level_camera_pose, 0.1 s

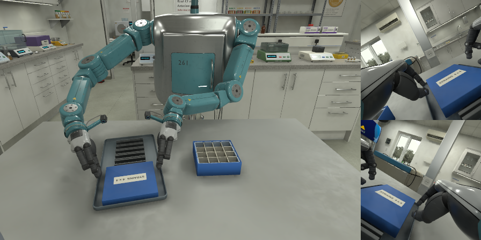R -232 386 486, 44 81 -38, 19 -50 -84, 9, tips 15 28 124, 15 60 126, 6 44 74. L -63 387 523, -23 82 -53, -18 50 85, 2, tips 15 -34 125, 16 -59 126, 7 -43 74. Base. Camera 438, 0 42 91, 100 0 0
R442597372544581462519450416009t500500500i500500500m500500500 L484597381477582447482550585002t500500500i500500500m500500500 B500500500

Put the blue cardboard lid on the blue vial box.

R442597372544581461518450415003t500505500i501496500 L484597381477581447482550585002m500501499
